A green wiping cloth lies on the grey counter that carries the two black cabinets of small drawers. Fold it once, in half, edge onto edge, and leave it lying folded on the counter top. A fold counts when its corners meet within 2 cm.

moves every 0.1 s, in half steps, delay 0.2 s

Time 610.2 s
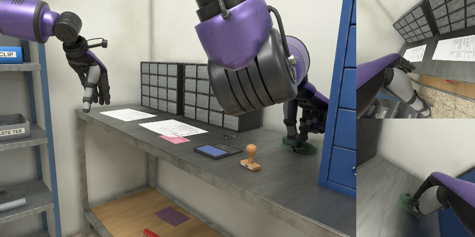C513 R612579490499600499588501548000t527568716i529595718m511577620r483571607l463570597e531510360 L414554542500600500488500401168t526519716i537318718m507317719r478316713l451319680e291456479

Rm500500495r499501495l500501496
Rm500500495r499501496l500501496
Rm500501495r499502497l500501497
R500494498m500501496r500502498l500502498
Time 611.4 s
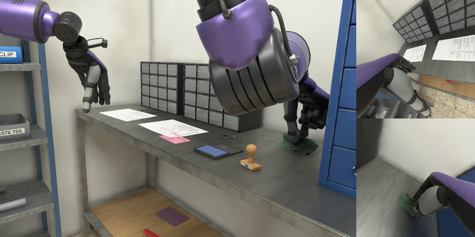C513 R612574490499600499588501548000t527568716i529595718m512580610r482575598l461574589e531510359 L414554542500600500488500401168t526519716i537318718m507317719r478316713l451319680e291456479

R498476498
R498476498
R498478498
R500486498
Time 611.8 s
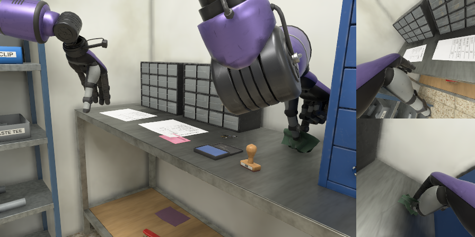C513 R612569490499600499588501548000t527568716i529595718m512580610r482575598l461574589e532510359 L414554542500600500488500401168t526519716i537318718m507317719r478316713l451319680e291456479

hold
hold
hold
hold
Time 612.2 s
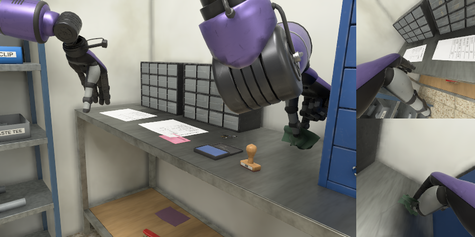C513 R612568490499600499588501548000t527568716i529595718m512580610r482575598l461574589e533509360 L414554542500600500488500401168t526519716i537318718m507317719r478316713l451319680e291456479

R499494496502504498500
R499490496502508498500
R495484495501512496500
R494480497501516496500
R494480497501516496500
